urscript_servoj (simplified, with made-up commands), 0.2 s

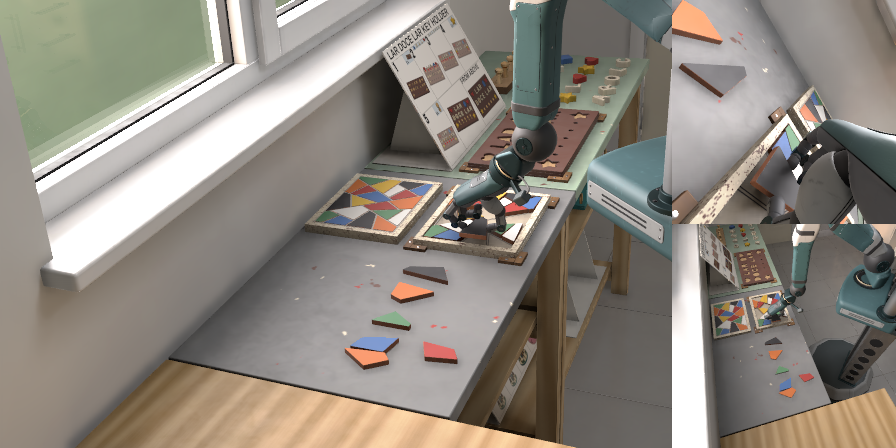R joints -31 47 131 -37 -23, 436 225 27, 17 -17 -97, 66 75 -1, 21, tips 16 22 106, 17 72 107, 6 44 67. Torso joints 661. Base. Camera -1030 974 866, 85 -28 -44, -34 -94 -8
servoj([-0.5374, 0.8263, 2.2895, -0.6485, -0.3955])
rq_move(199)
set_thumb([0.016, 0.022, 0.106])
set_index([0.017, 0.072, 0.107])
set_middle([0.006, 0.044, 0.067])
set_torso([0.661])
set_base([0.000, 0.000, 0.0000])

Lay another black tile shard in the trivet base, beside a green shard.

servoj([-0.5331, 0.8302, 2.2879, -0.6509, -0.3969])
rq_move(209)
set_thumb([0.016, 0.024, 0.105])
set_index([0.017, 0.069, 0.107])
